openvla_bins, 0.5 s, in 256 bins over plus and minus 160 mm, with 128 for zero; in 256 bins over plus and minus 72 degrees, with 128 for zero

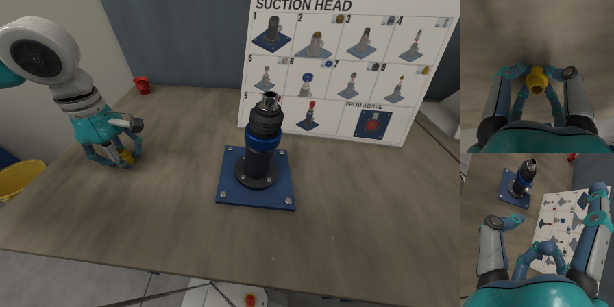R 263 -123 134, -61 21 76, 51 -64 58, 56, tips 0 -35 123, 87 0 115, 0 34 123, 17 0 79. L -244 9 376, 1 68 74, 52 62 -58, 30, tips 0 22 124, 23 0 124, 0 -22 125, -21 0 124. Base. Head 16 48. Camera 302, 0 -67 -74

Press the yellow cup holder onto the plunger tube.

128 128 128 128 128 128 112 128 128 128 128 128 128 128 128 128 128 128 128 128 126 126 128 128 128 25 128 120 123 116 128 121 128 139 121 140 128 121 128 128 128 128 128
